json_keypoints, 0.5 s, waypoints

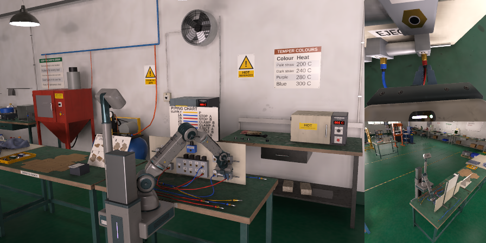R 617 -291 884, 48 0 -88, 0 -100 0, 9. Base. Camera -1315 -1063 1625, 85 50 -16, 50 -87 -3
{"arm": {"points": [559.2, -291.3, 989.4, 616.9, -276.8, 884.2, 616.8, -306.0, 884.1]}, "base": [0.0, 0.0, 0.000]}

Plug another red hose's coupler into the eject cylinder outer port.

{"arm": {"points": [562.7, -291.1, 988.9, 622.7, -277.3, 884.9, 622.7, -305.9, 885.0]}, "base": [0.3, 0.0, 0.000]}
